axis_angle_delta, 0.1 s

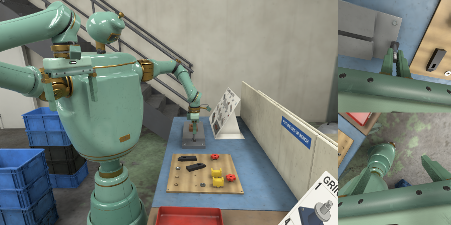R 328 -291 451, 0 0 -100, 0 -100 0, 110. L 229 442 99, 0 -1 -100, 58 -81 1, 9. Base. Camera 925 -584 588, -63 73 -28, 76 64 -4

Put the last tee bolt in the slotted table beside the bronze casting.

right position: 0.1 0.0 0.0
left position: -2.3 2.5 -0.7; rotation: 0.19 0.07 0.98 3.6; gripper: 0.0
base: 0.0 0.0 0.0
